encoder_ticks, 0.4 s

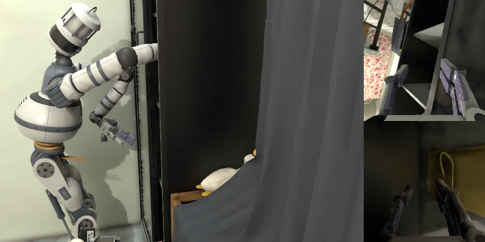R joints 134 19 60 60 -83 -56 -49, 664 -168 1029, 67 -1 -74, -74 -1 -67, 51. L joints 105 -5 -1 134 -44 99 -16, 280 43 729, 56 -74 -38, 72 66 -22, 70. Torso joints 422. Camera 113 -1760 1406, 23 92 -31, 97 -25 -1
3569,2266,2732,2727,1107,1416,1486,51,3240,1989,2038,3572,1545,3171,1868,70,422

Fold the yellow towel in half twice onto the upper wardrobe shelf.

3573,2278,2744,2754,1085,1421,1338,63,3237,1989,2038,3569,1545,3169,1869,70,422
